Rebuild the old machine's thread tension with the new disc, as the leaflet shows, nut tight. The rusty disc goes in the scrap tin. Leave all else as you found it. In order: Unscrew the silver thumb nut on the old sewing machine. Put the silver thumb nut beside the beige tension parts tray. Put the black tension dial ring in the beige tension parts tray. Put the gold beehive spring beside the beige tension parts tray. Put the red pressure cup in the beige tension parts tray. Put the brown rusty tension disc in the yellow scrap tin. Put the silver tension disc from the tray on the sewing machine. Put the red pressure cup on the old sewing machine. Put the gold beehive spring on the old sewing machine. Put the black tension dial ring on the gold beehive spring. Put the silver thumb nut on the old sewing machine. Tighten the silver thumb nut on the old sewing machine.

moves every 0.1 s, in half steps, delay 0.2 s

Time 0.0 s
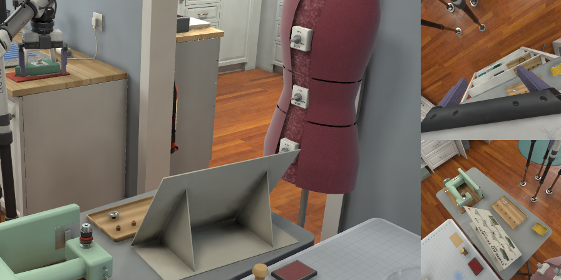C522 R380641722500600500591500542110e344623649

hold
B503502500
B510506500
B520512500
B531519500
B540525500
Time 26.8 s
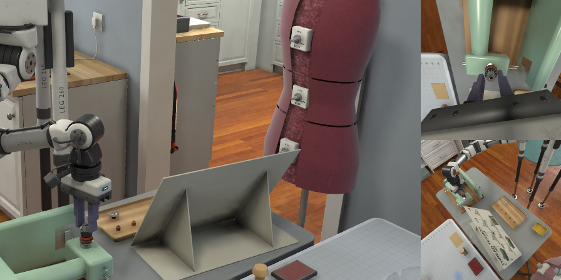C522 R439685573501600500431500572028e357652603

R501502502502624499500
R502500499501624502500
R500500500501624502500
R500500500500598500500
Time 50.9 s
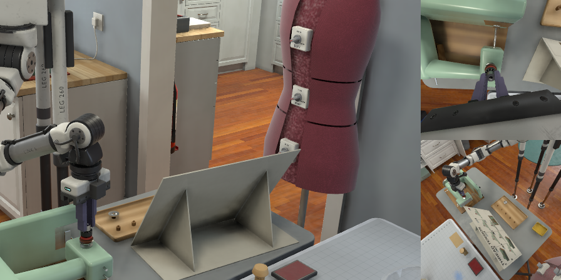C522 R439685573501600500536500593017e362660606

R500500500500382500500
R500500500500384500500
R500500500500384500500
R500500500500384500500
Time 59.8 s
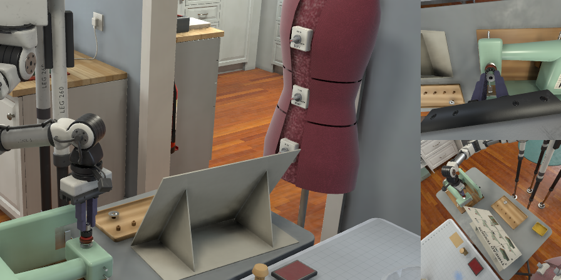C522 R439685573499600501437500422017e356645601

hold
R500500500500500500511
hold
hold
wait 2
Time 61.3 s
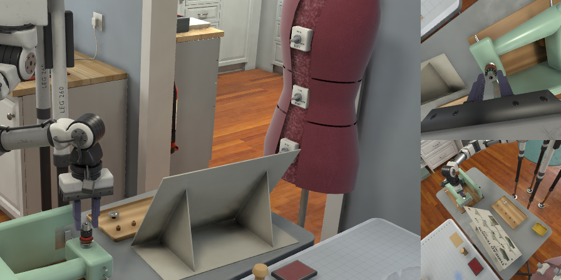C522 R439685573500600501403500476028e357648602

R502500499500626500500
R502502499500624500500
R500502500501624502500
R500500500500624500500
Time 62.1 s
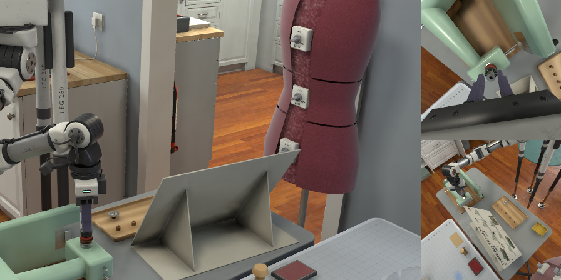C522 R439685573502600500498500600028e363662607

R500500500500602500500
R498500501500554500500
hold
R499500498
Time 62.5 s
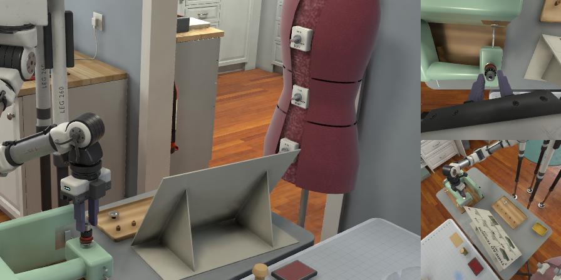C522 R440685573501600499562500578028e363663608

R499500498500500500500
hold
hold
R500500500500500500497
hold
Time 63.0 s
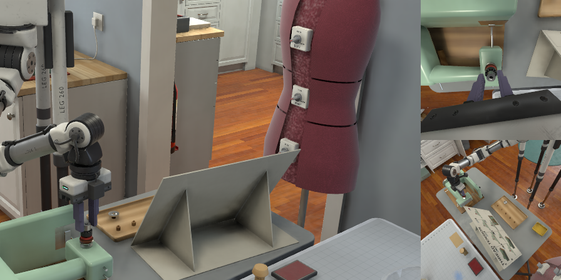C522 R439685573501600499563500578028e363663608

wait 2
R500500500500500500497
hold
R500500500500500500497
hold
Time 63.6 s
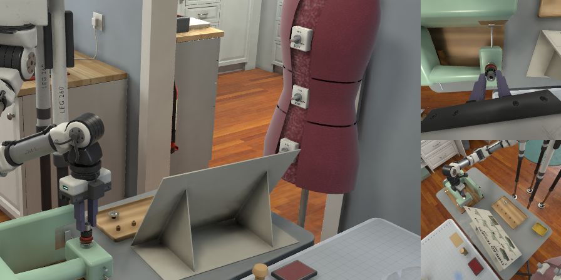C522 R439685573501600499563500578022e363663608

R500500500500500500497
hold
R500500500500500500497
hold
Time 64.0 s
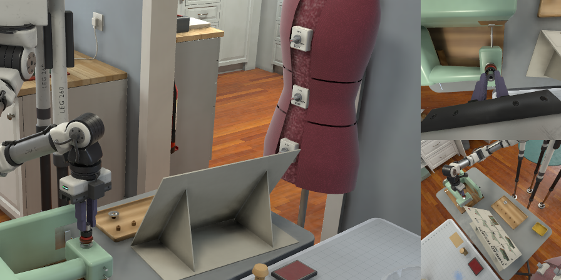C522 R439685573502600499563500578017e363663608

R500500500500500500497
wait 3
R500500500500500500497
hold
hold
R500500500500478500500
R500500500500434500500
R500500500500400500500
R500500500500386500500
R500500500500384500500
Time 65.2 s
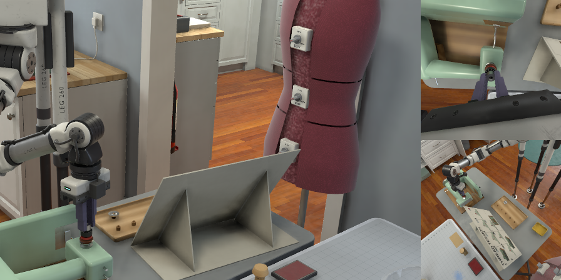C522 R440685573502600499537500593017e362661607

R500500500500384500500
R500500500500384500500
R500500500500384500500
R500500500498384501500
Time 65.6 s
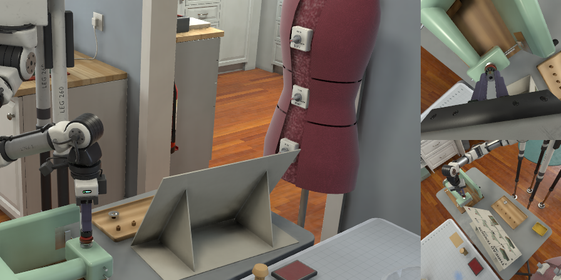C522 R439685573502600501456500590017e359656605

R500500500498384501500
R500500500500382500500
R500500500500382500500
R500500500500384500500
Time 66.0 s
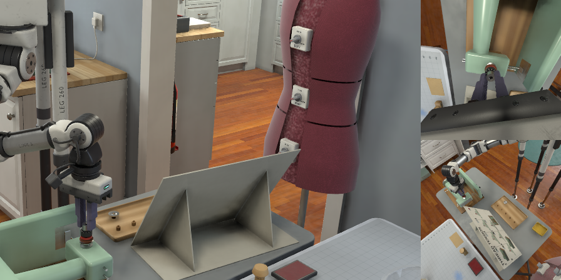C522 R439685573500600501404500528017e358651603

R500500500500384500500
R500500500500384500500
R500500500500404500500
R500500500500448500500
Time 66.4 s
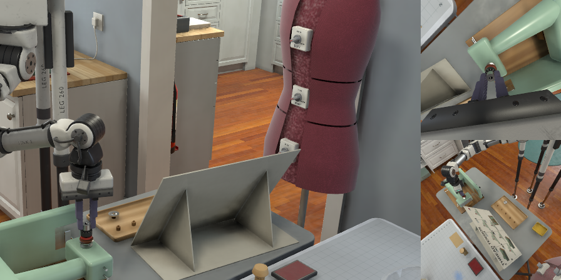C522 R439685573499600502415500447017e357647602

hold
hold
R500498500500500500500e498492499
R500496500e497486497
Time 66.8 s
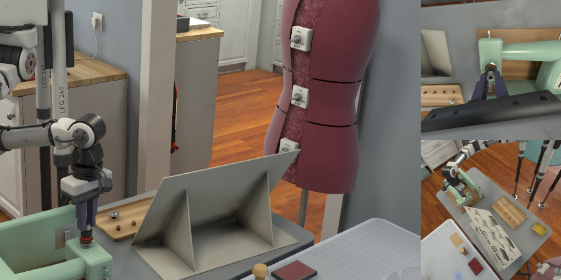C522 R439685573499600501437500422017e357646602

Re497488497
hold
hold
hold
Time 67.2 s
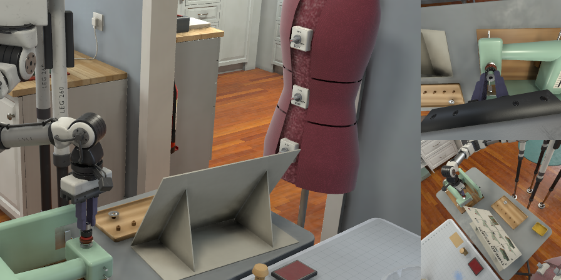C522 R439684573498600501437500422017e356644601

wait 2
R500498500e497484497
Re497482497
hold
R502498499e498490499
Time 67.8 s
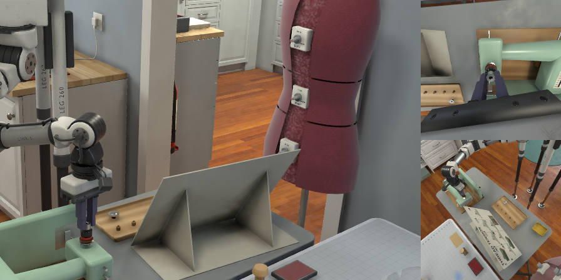C522 R439684573498600501437500422017e356642601

Re497482497
R500496500
Re497484497
hold
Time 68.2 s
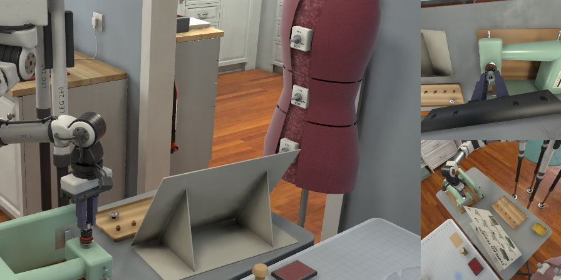C522 R439684573498600501437500422017e355639600

hold
hold
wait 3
R500492500e498486499
R500484500e497472497
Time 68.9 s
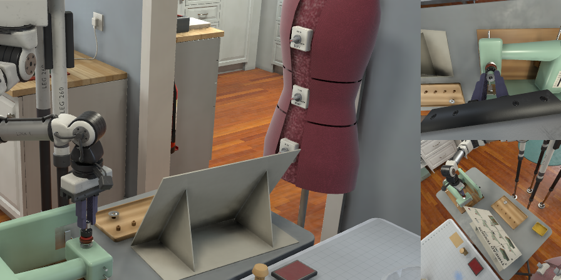C522 R439683573498600501437500422017e355638600

R501468504500502500500e496456495
R503458512500506500500e499464496
R507462540500518500500e498482499
R511478570500528500500e496498501
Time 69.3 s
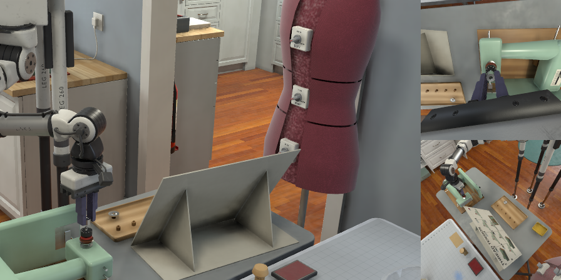C522 R439679574498600501437500423017e354631599

R514496587500534500500e498504501
R516504593500536500500e498482499
R514510596500538500500e499478498
R513508596500538500500e506490498
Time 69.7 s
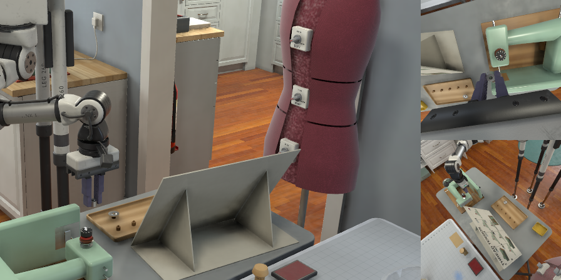C522 R442675588499600501422500437017e354629599

R514510596502536499500e514506498
R516510595502536499500
R516512595500538500500
R514516594500538500500
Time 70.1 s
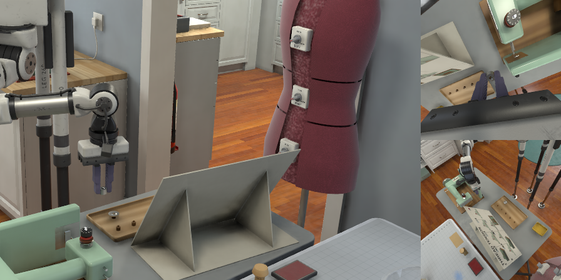C522 R444677608499600501408500460017e356629599

R513532590500538500500
R513550582500538500500e531526500
R510570564500536500500
R507582548500536500500
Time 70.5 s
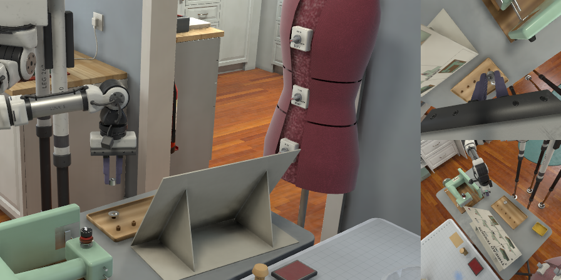C522 R447682627500600500401500486017e363633599

R505588538500536500500
R504588530500532500500
R503578518500520500500
R502564506e498528507
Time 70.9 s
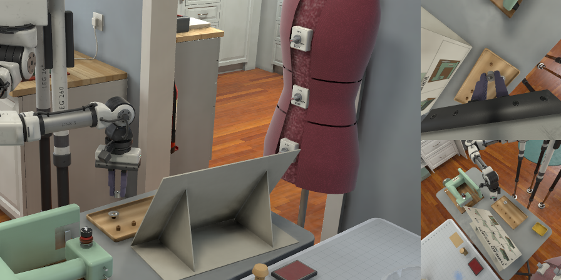C522 R448700637499600500401499512017e367644600

R500546500e495516504
R498530499e497510503
R498514499
R500504500
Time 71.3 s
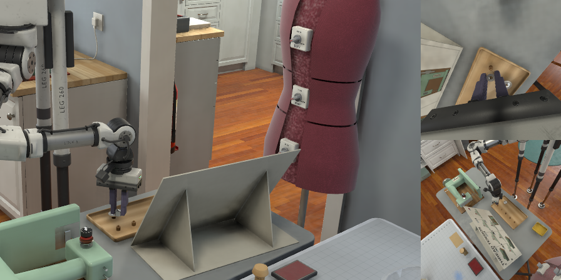C522 R449712639499600500402499518017e366649602

hold
R500500500
hold
R500502500
hold
R502506501
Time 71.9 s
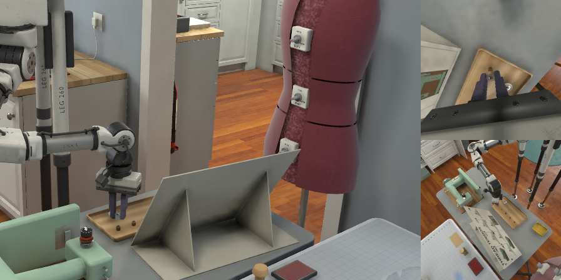C522 R448713639499600500402499518017e366649602

R503510503
R503512503
R502510501
R502510499
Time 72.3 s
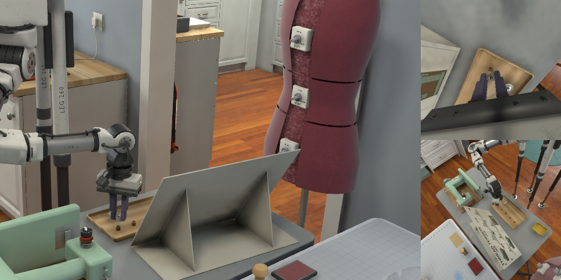C522 R449715639499600500402499518017e367650602

R500510500
R500510500
R500510500
R500510500
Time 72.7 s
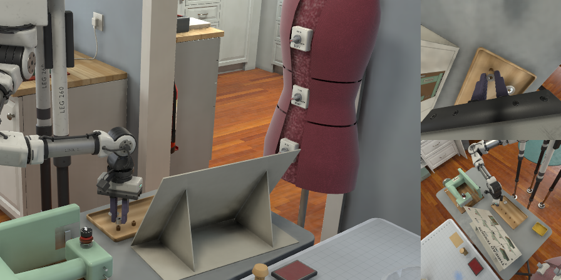C522 R449717639499600500402499518017e367651602

R500510500
R499508498
R500506500
R500498500
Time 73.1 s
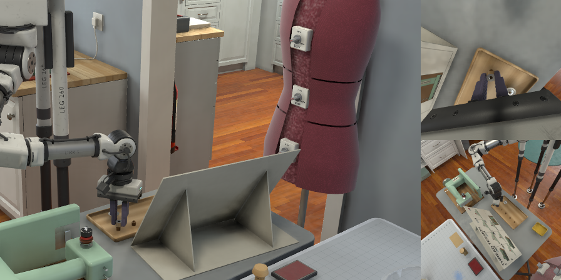C522 R449719639499600500402499518017e367652603

hold
R500496500
hold
hold
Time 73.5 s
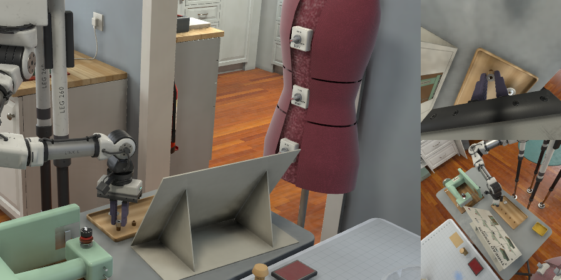C522 R449719639499600500402499518017e367652603

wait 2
R499500498
R498502499
R498504499
hold
R500504500
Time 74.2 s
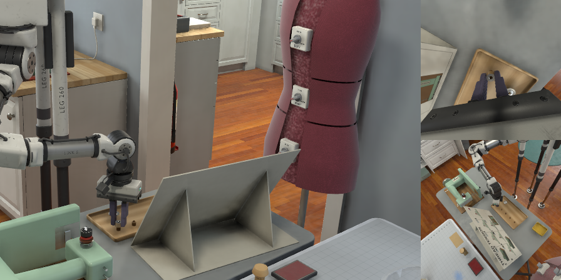C522 R449719639499600500402499518017e367652603

hold
R501504502
R500500500
hold
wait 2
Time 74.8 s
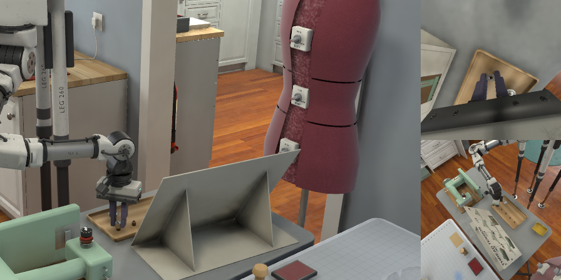C522 R449720639499600500402499518017e367652603

hold
hold
R500500500500500500510
hold
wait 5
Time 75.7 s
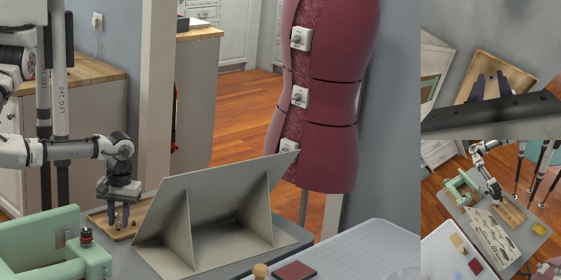C522 R449720639499600500402499518027e366652603

hold
R500492500
R500482500
R501468502
R501454502
R499434498
R495420491500500500503
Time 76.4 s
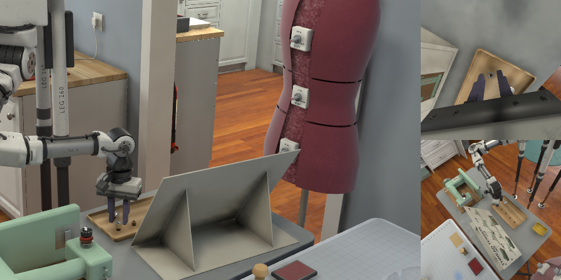C522 R449715639499600500402499518027e367650602

R495414481
R497412474500500500504
R497412468e491450490
R496414464e485448490
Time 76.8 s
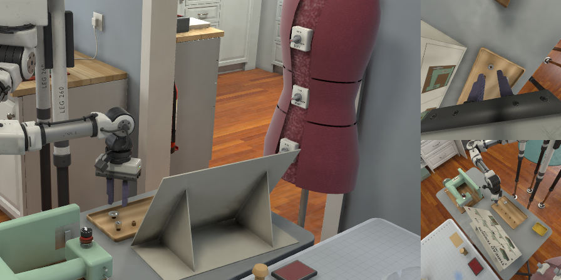C522 R448698637500600500402500518031e365642600

R493420452
R492430442
R490450428500500500503
R487470418
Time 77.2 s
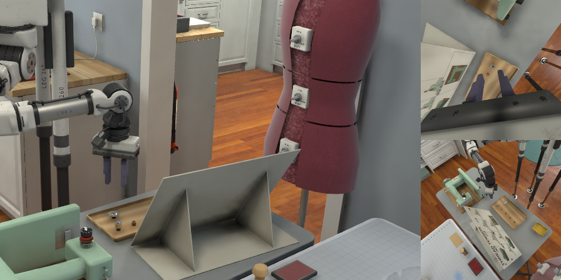C522 R447681628500600500402500518031e362632599

R485484411
R486492406e469488502
R486496406e478486502
R484498407
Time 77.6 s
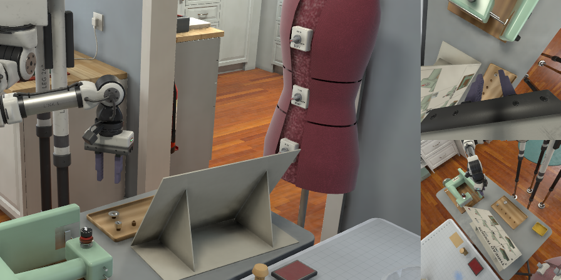C522 R445675611500600500402500518034e355630599

R484498407500500500503
R484496407
R485500409
R484510413498500501503e500498500
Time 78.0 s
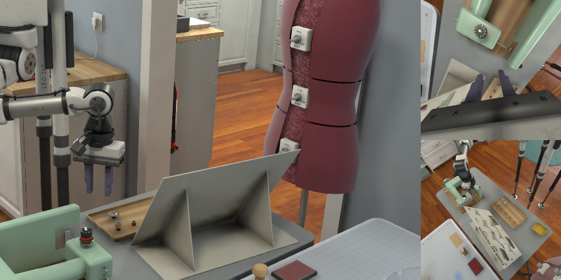C522 R442674591500600501402500518034e353629599

R490536434e498506501
R495560460
R499564482
R500554492
